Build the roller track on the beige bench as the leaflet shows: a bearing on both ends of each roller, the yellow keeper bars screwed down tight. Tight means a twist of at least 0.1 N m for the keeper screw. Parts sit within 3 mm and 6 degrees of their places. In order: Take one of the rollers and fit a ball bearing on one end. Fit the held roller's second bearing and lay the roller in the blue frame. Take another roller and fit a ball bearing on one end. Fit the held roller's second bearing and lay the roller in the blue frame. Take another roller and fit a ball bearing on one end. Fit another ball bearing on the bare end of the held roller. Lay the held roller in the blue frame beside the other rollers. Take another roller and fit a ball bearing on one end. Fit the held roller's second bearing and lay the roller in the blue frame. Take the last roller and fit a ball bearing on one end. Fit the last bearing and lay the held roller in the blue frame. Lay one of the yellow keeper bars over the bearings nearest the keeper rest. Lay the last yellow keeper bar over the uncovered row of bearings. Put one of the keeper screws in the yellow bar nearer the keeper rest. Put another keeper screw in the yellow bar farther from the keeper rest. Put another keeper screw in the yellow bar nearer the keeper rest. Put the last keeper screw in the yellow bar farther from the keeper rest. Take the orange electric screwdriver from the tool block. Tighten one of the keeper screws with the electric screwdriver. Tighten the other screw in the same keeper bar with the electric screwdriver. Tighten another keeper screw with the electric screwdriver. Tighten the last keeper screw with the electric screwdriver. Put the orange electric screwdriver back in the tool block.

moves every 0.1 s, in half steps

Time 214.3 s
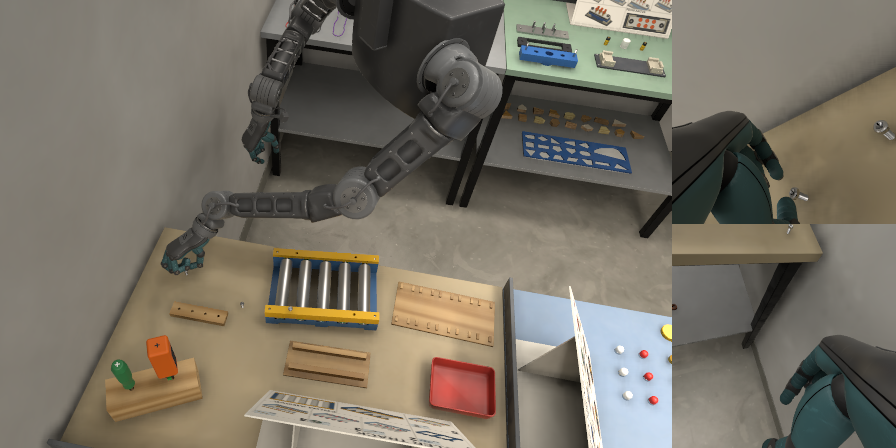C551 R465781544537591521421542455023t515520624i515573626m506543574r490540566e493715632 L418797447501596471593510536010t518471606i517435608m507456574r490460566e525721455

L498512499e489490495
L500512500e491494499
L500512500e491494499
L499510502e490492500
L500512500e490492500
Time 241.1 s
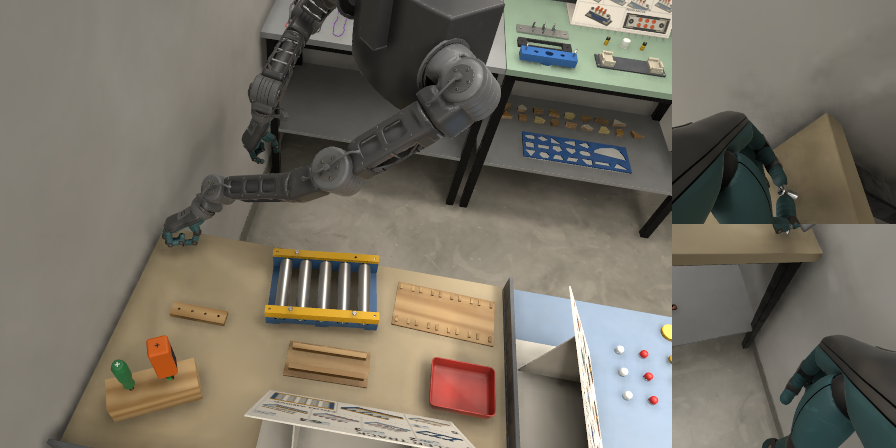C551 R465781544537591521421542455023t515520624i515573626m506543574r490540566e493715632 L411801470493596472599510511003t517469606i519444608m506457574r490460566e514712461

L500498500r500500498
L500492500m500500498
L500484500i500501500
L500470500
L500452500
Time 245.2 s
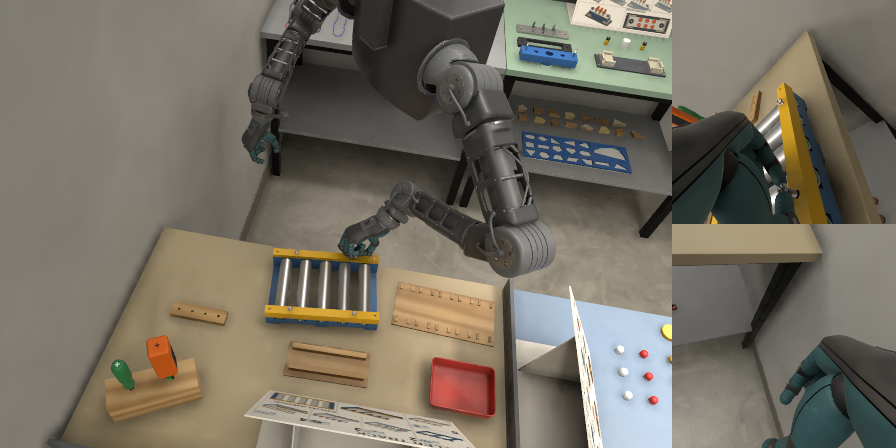C551 R465781544537591521421542455023t515520624i515573626m506543574r490540566e493715632 L529785454493596471599510511001t517466606i519444608m506457571r490459563e598698401

L500506500
L500506500
L500506500
L500506500
hold
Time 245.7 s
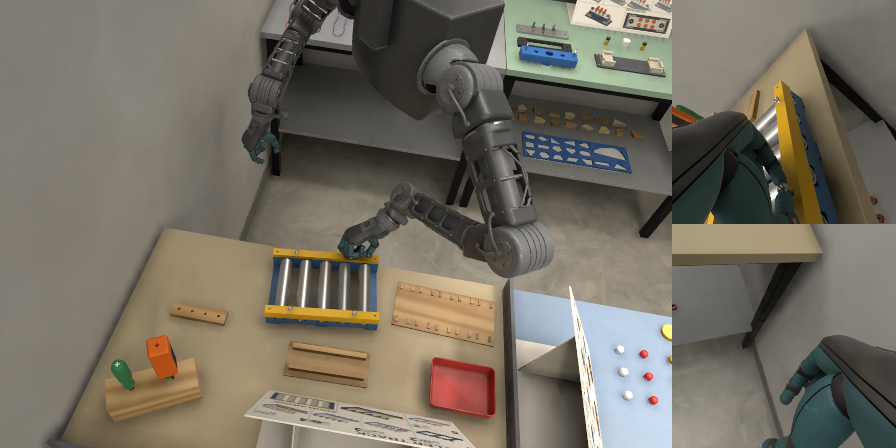C551 R465781544537591521421542455023t515520624i515573626m506543574r490540566e493715632 L529787454493596471599510511001t517466606i519444608m506457571r490459563e598698401

L498502499
hold
hold
hold
Li500501500
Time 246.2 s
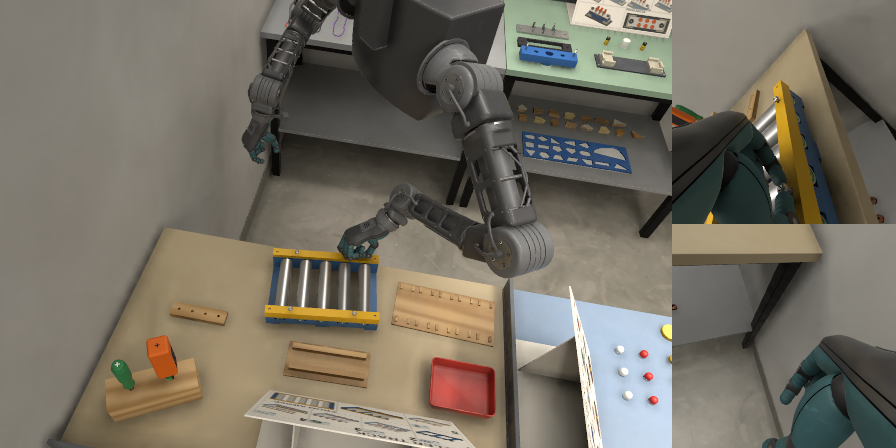C551 R465781544537591521421542455023t515520624i515573626m506543574r490540566e493715632 L529787454493596471599510511001t517466606i519444608m506457571r490459563e597699401

Li500499500
Lt500503501i500498500
Lt500505501i500495500
Lt500507500i499492499m500500501r500500501
Lt500503500i499494500m500500502r500501502
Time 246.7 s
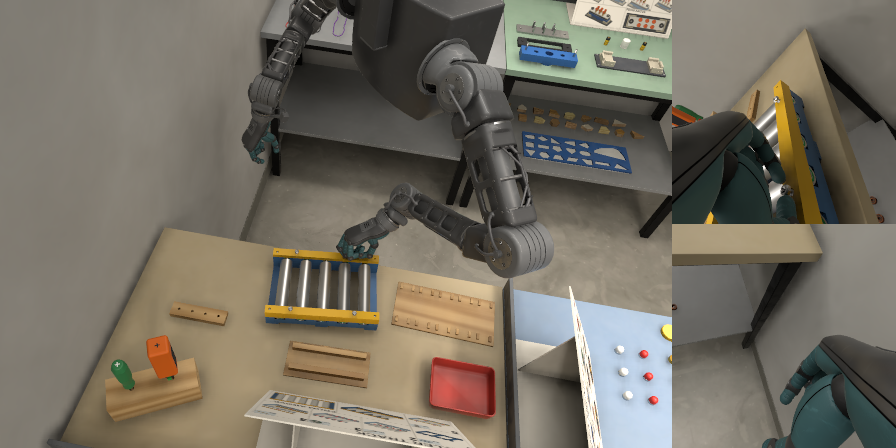C551 R465781544537591521421542455023t515520624i515573626m506543574r490540566e493715632 L529787454493596471599510511008t517471607i518439608m506457571r490459563e597698401

hold
Lt500499500m500500502r500501502
L495482496e496488492
L490456490502500501500r500500501
L465440470503498500500
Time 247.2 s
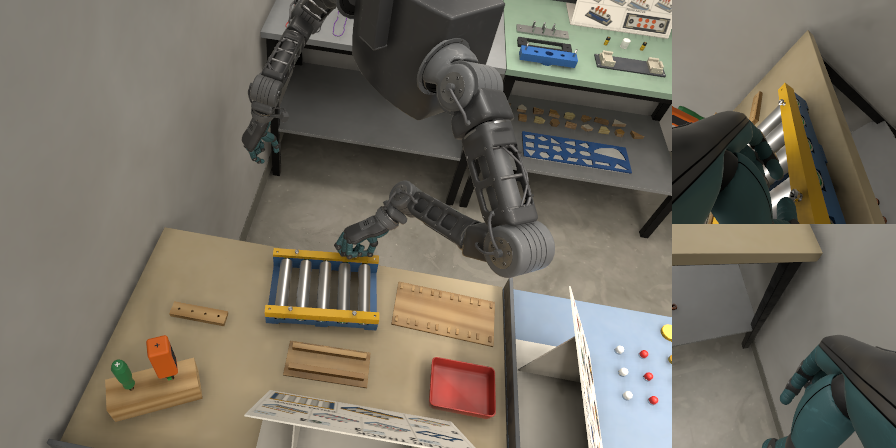C551 R465780544537591521421542455023t515520624i515573626m506543574r490540566e493714632 L528783454493596472599510511010t517471606i518435608m506457574r490460566e597696400

L437440447506498499500
L413444429506496499500
L404450421507496500500
L403456420508496499500
L401458418508496499500e470470481
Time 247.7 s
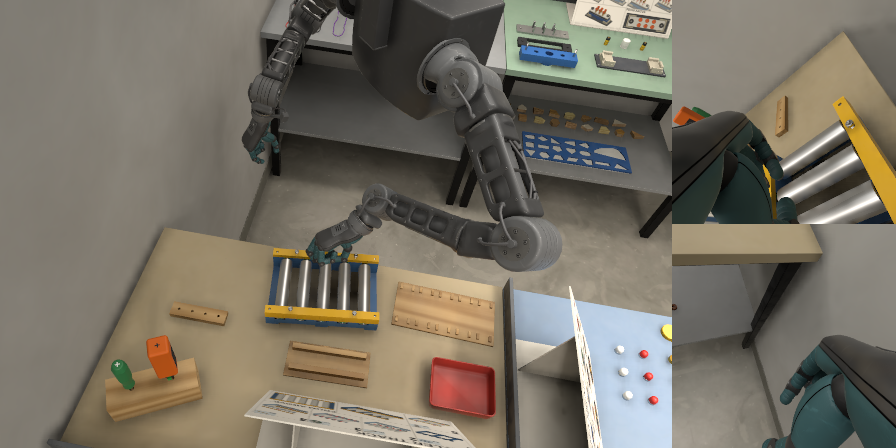C551 R465781544537591521421542455023t515520624i515573626m506543574r490540566e493714632 L508770437495597477599509515010t517471606i518435608m506457574r490460566e595686395

L401456418508494499500
L401456418508494499500
L403458420508494499500
L403458420510496500500
L403456420510496500500
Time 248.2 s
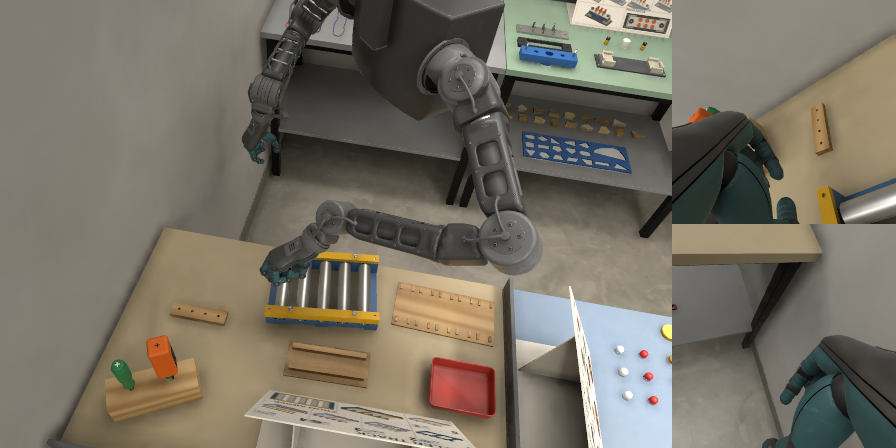C551 R465781544537591521421542455023t515520624i515573626m506543574r490540566e493715632 L483759417497599484598506520010t517471606i518435608m506457574r490460566e585682391

L402456417510494500500e443486491
L401458418508494499500
L401458418508494499500
L403458420507494500500
L403458420507494500500
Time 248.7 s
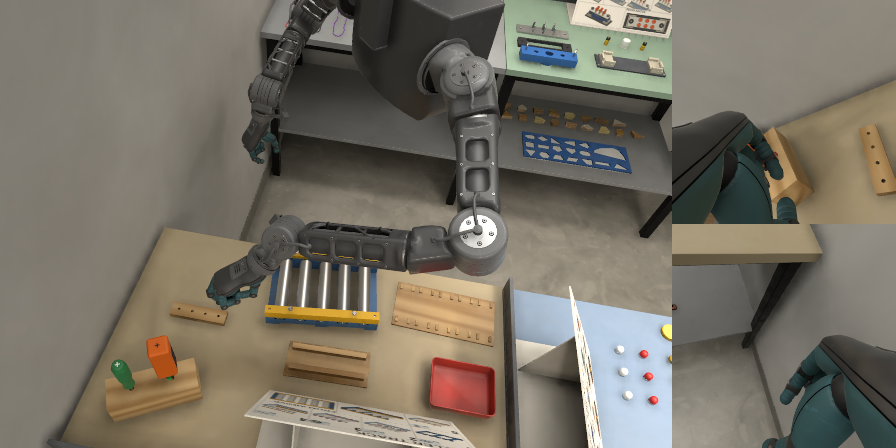C551 R465781544537591521421542455023t515520624i515573626m506543574r490540566e493715632 L458748396499600492597503525010t517471606i518435608m506457574r490460566e569680390

L403458420507496500500
L403458420508496499500e408488515
L405458419507496500500e402484520
L404460421506496499500
L424478435504496501500
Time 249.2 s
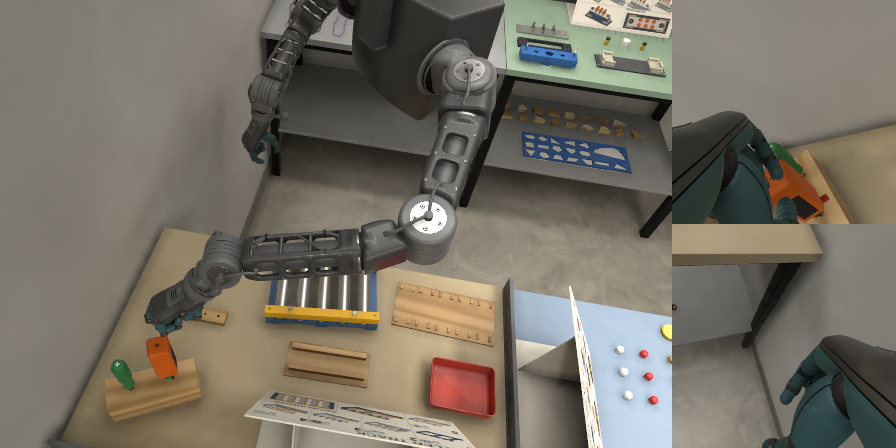C551 R465781544537591521421542455023t515520624i515573626m506543574r490540566e493715632 L433738376500600499596500529010t517471606i518435608m506457574r490460566e545677395

L446500456
L474514474500498500500
L490510490
hold
hold
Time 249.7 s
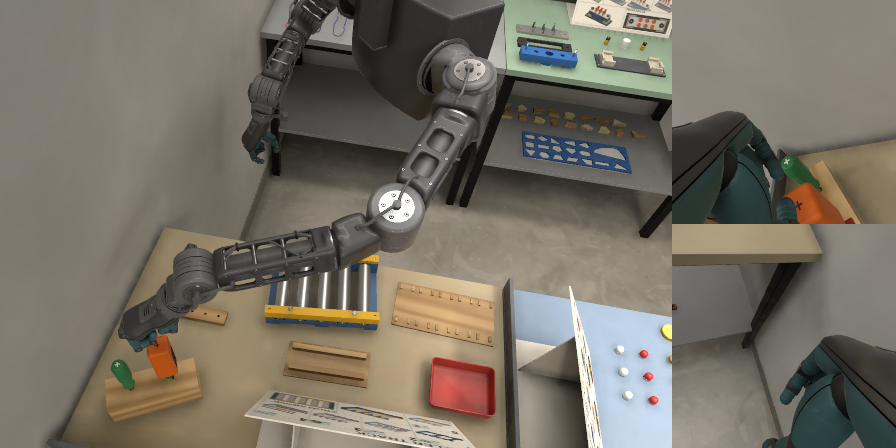C551 R465781544537591521421542455023t515520624i515573626m506543574r490540566e493715632 L426738370500600501595500530010t517471606i518435608m506457574r490460566e535678400

hold
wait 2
Lt500501502i500498503m500500502
Lt501508510i499489512m499499513
Lt501521517i500475517m498488534
Lt499532515i505466512m499458546
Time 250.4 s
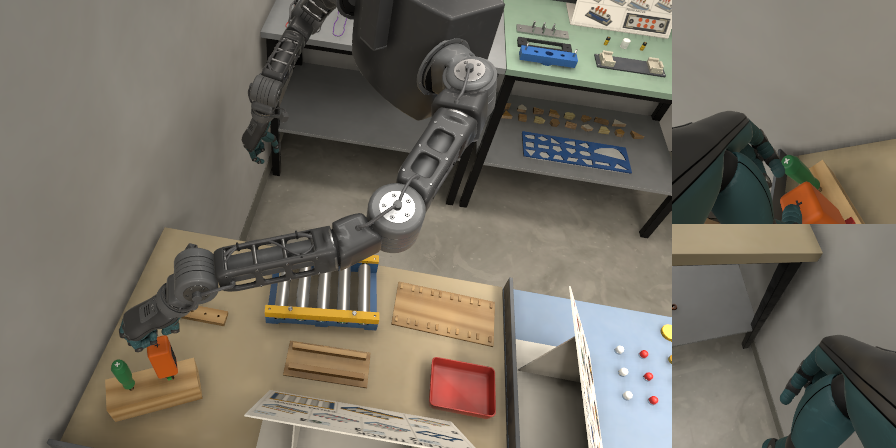C551 R465781544537591521421542455023t515520624i515573626m506543574r490540566e493715632 L426738370500600501595500530025t518480617i517423621m505456589r490460566e535678400

Lt498531507i506475505m501445536
Lt498521500i506488500m502451516
Lt498510498i503494499m502475502
Lm501488500
Lt499500500i500499500m500499500
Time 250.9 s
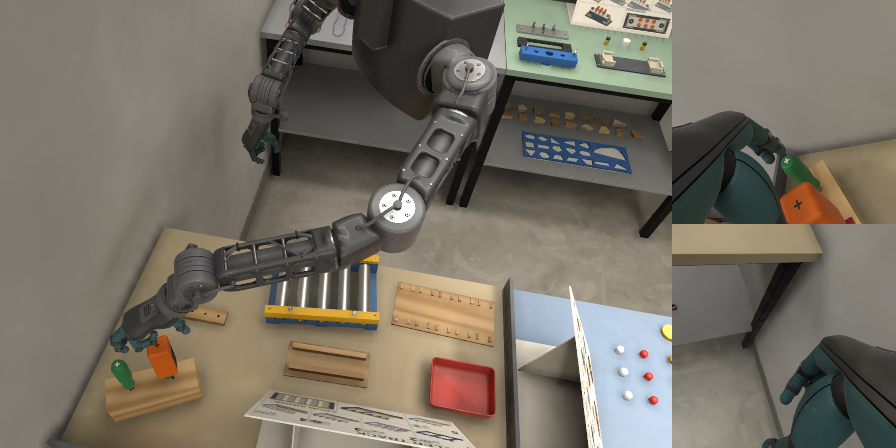C551 R465781544537591521421542455023t515520624i515573626m506543574r490540566e493715632 L426738370500600501595500530096t516512623i524396625m506397625r490460566e535678400

L500514500t500489501i500514501m500512500
L500538497i500511501m500512500
L500558497t500486501i500511500m500512500
L501564498t500488500i500509499m500510500
L501556498t500494500i500504500m500505500
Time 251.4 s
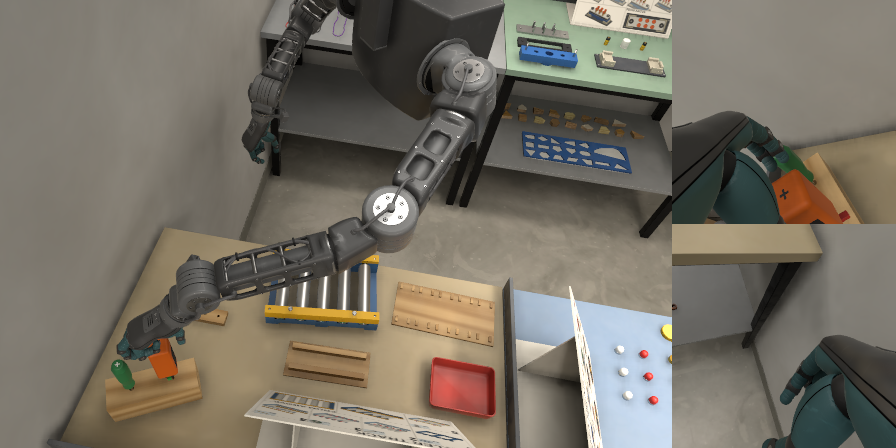C551 R465781544537591521421542455023t515520624i515573626m506543574r490540566e493715632 L426748370500600501595500530071t515497625i524410625m506411625r490460566e533682403

L500544500t500495500i500505500m500505500
L500524500i500501500m500501500
L500510500r500500499
Lt500498500i500501500m500501500
L500500500498498499500m500502500
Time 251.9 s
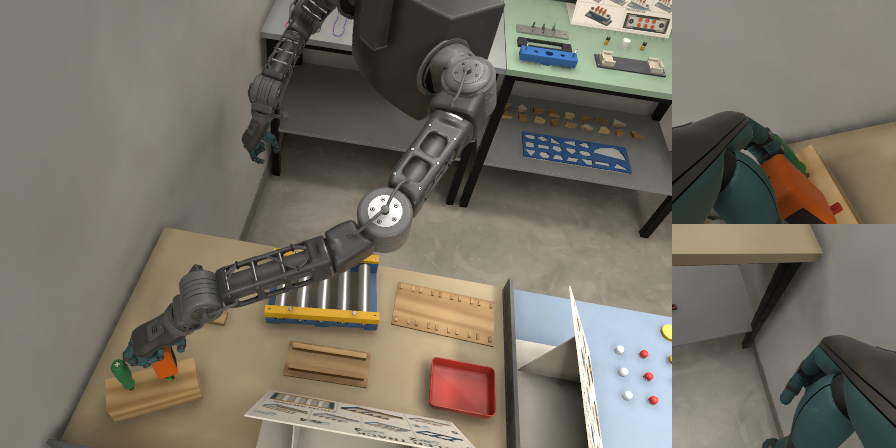C551 R465781544537591521421542455023t515520624i515573626m506543574r490540566e493715632 L426754370500600500595500530062t515492625i523414625m506414625r490460565e532685405

Li500501500
Lt500498500i500502500
Lt500496500i500505500m500505500r500500501
Lt500496500i500505500m500505500
Lt500496500i500505500m500505500
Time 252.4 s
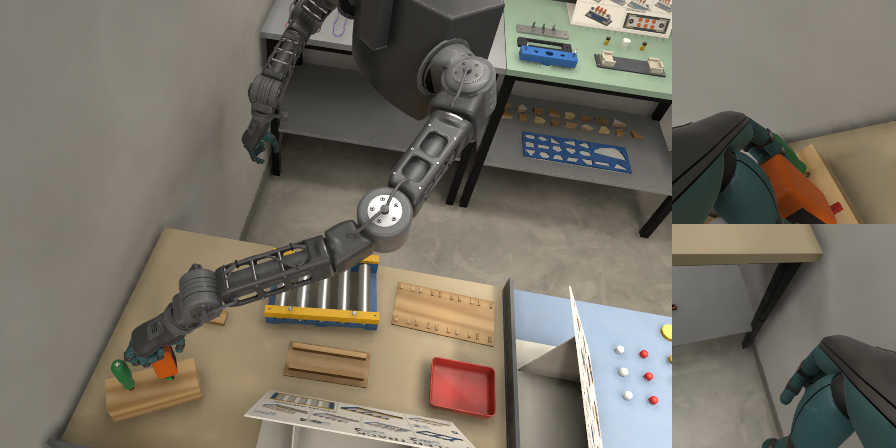C551 R465781544537591521421542455023t515520624i515573626m506543574r490540566e493715632 L426754370500600500595500531054t515488625i523419625m506420625r490460566e532685405

Lt500496500i500505500m500505500
Lt500496500i500505500m500505500
Lt500496500i500505500m500505500
Lt500496500i500505500m500505500
Lt500496500i500505500m500505500
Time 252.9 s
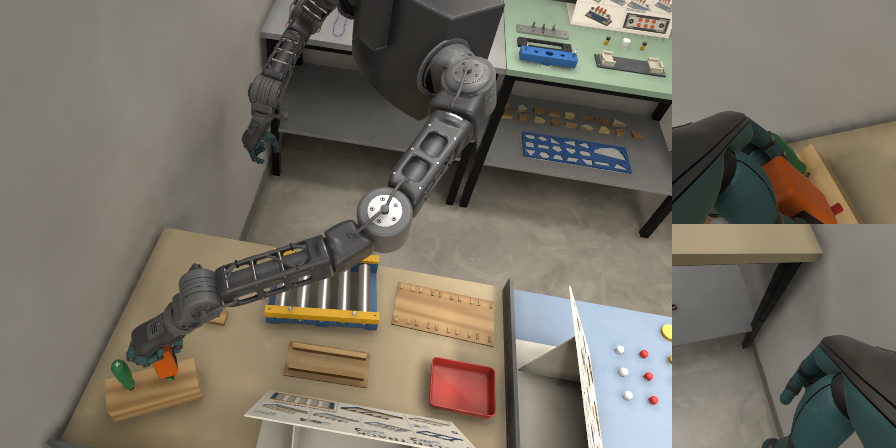C551 R465781544537591521421542455023t515520624i515573626m506543574r490540566e493715632 L426754370500600500595500531041t515483625i523426625m506427626r490460566e532685405

Lt500496500i500505500m500502500
Lt499500500i500505500m500500499
Lt500490498i500504499m500505498
Lt502476494i499510497m500512496r500500497
Lt504463488i498516495m499517494
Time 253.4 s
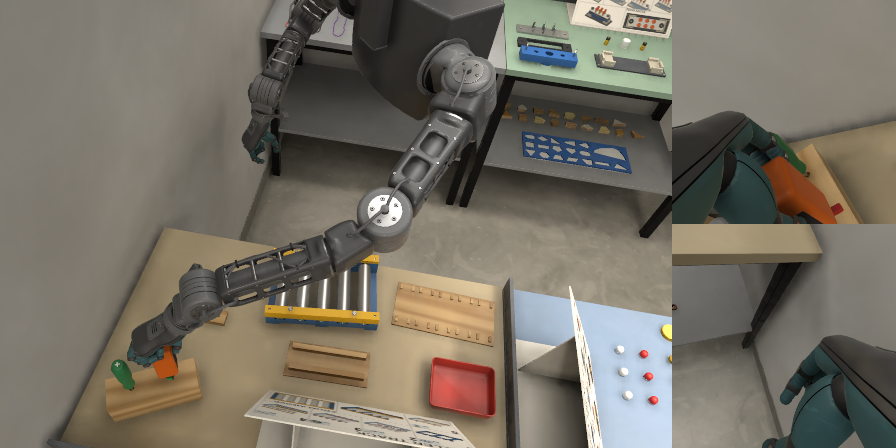C551 R465781544537591521421542455023t515520624i515573626m506543574r490540566e493715632 L426754370500600500595500531037t515481624i524429625m507429625r490460565e532685405

Lt504463488i498517495m499518494r500500497
Li498519495m499519494r500500497
Lr500500497
Lt503463487m499519493r500500497
Li498518495m499518493r500500497
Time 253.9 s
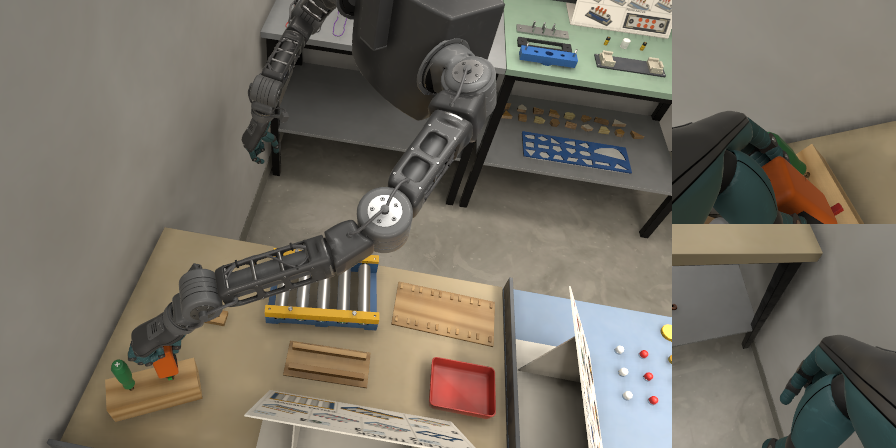C551 R465781544537591521421542455023t515520624i515573626m506543574r490540566e493715632 L426754370500600500595500531036t515480624i524430625m506430625r490460560e532685405

hold
Lt504463487r500499498
L500488500
L500470500
L498446499r500499499
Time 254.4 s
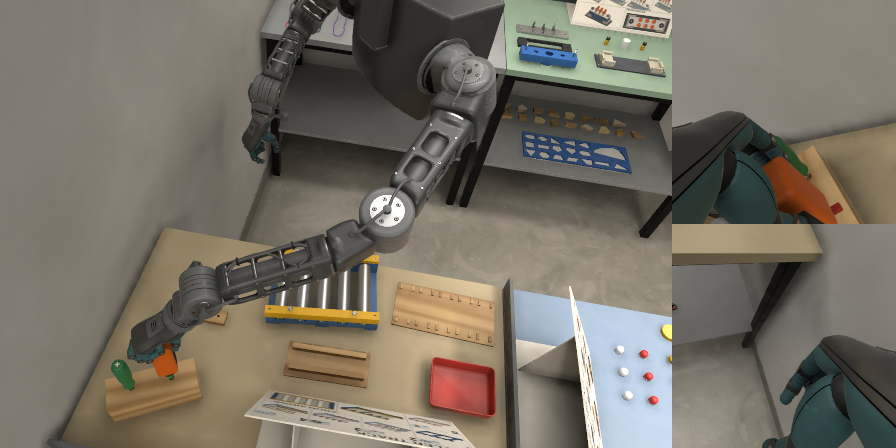C551 R465781544537591521421542455023t515520624i515573626m506543574r490540566e493715632 L426751370500600500595500531036t516480624i524430625m506429625r490459557e533684404

L500426497e515464479
L500416497
L498412499t503463487r499499499
L495420514500502500500
L489430536500504500500
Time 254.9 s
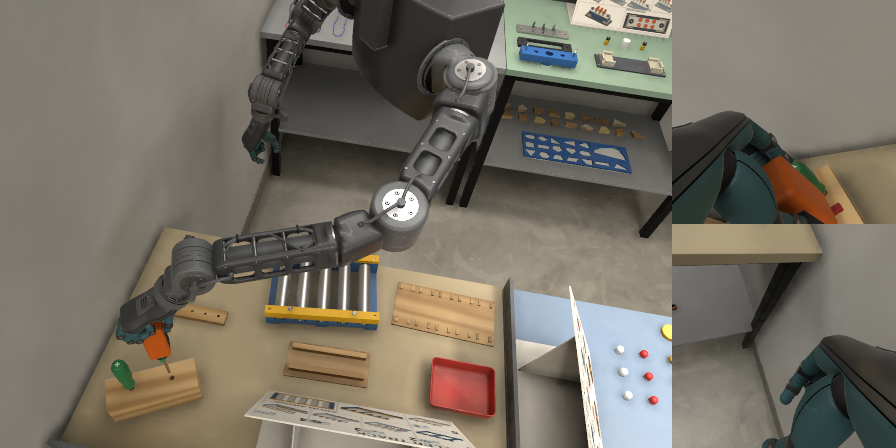C551 R465781544537591521421542455023t515520624i515573626m506543574r490540566e493715632 L425731372500600500595500530036t516480624i524429625m506429625r489457556e536676399

L482450566502508501500
L474470590502512501500
L470486607501518498500e484492508
L469490611501520498500e479494512
L470488609503520500500e475496514
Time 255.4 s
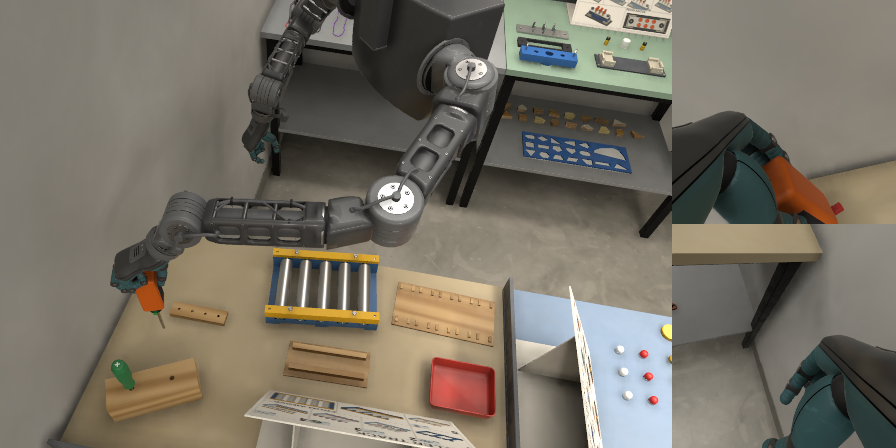C551 R465780544537591521421542455023t515520624i515573626m506543574r490540566e493715632 L419725395500600500598500517036t516480624i524429625m506429625r489457556e533673400

L470490609503522500500e470498518
L469490608502522501500
L468490605502520501500
L475490593503514500500
L480492572501510498500
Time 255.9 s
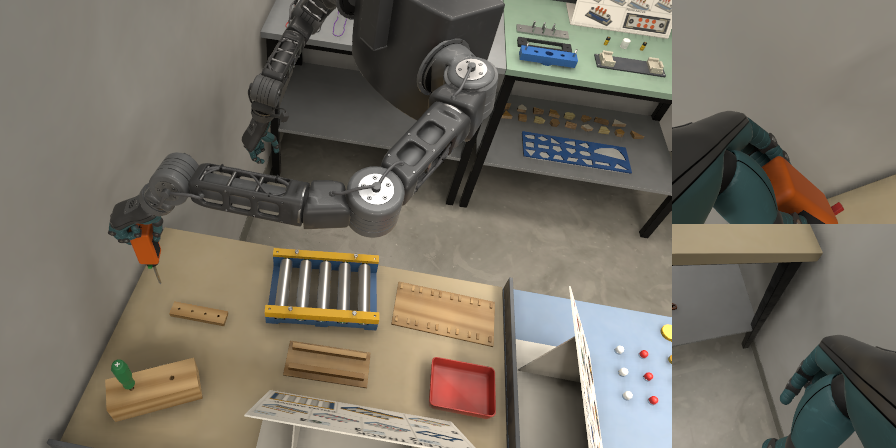C551 R465781544537591521421542455023t515520624i515573626m506543574r490540566e493715632 L412723421501600502600499501036t516480624i524429625m506429625r489457556e526674405

L488494543500506500500
L494496518
hold
hold
hold
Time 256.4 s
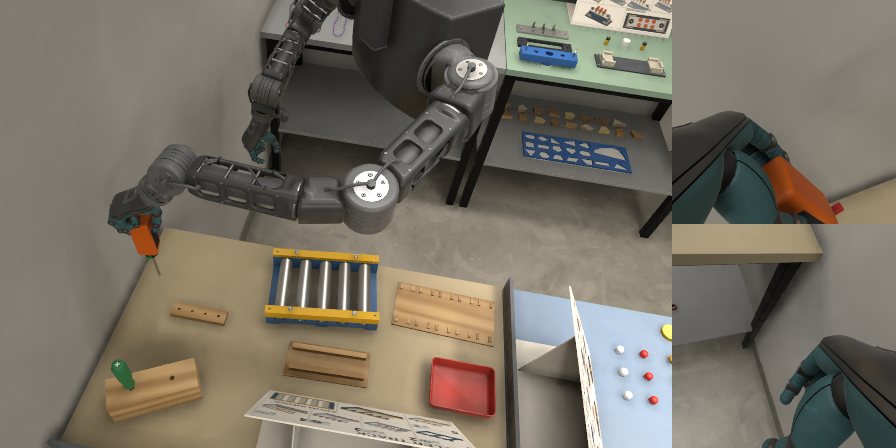C551 R465781544537591521421542455023t515520624i515573626m506543574r490540566e493715632 L411723425500600502600500499036t516480624i524429625m506429625r489457556e524674407

B498498504
L500498500 B494493515
B488485530
B481478545
B475473558
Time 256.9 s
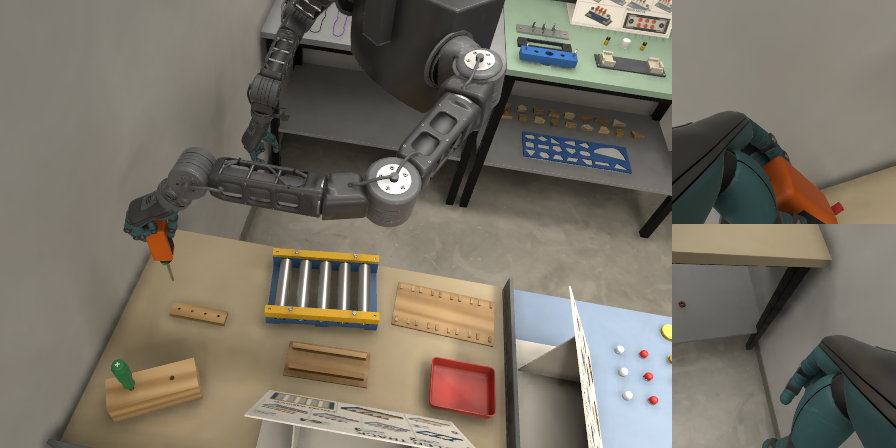C551 R466780544534591524426542448023t515520624i515573626m506543574r490540566e487715634 L422723421500600502600500509036t516480624i524429625m506429625r489457556e534674412

B470469568
B466468575
B463469578
B463471578
B464475575
